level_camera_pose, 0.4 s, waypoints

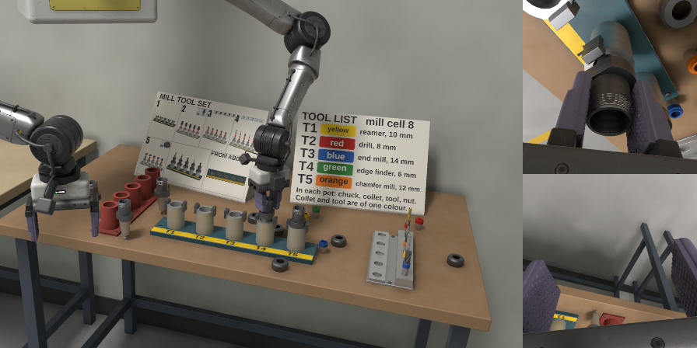R -332 496 893, 1 100 0, -96 0 -27, 94. L 53 609 1288, 0 100 0, 86 0 51, 31. Base. Camera 736, 2 38 93, 100 -6 0
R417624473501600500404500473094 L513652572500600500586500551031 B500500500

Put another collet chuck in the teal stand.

L513655572500600500586500551021
